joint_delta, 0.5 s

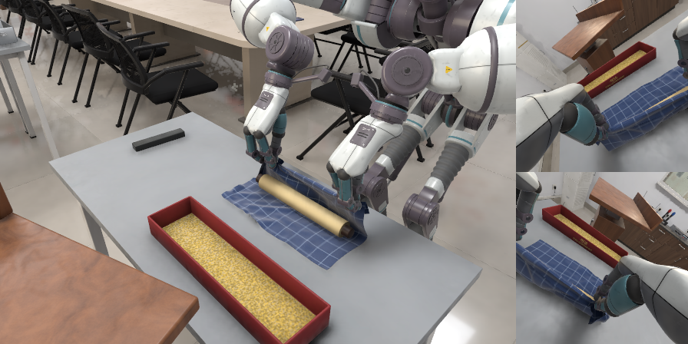R joints 147 32 -114 108 74 -64 79, 757 -19 874, -13 0 -99, 99 5 -13, 0, tips 23 49 154, 33 64 155, 6 59 154. L joints -37 126 73 112 72 -69 63, 760 219 889, -13 0 -99, -99 -2 14, 0, tips 19 -49 154, 29 -63 155, 5 -60 154. Torso joints 283. Base. Camera 1302 581 1363, -54 -64 -55, -76 65 -2

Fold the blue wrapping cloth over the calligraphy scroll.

R472481508430546498454501t502532486i495479490m500492495 L480546489410550519440500t506468487i499521490m501508496 B500500500
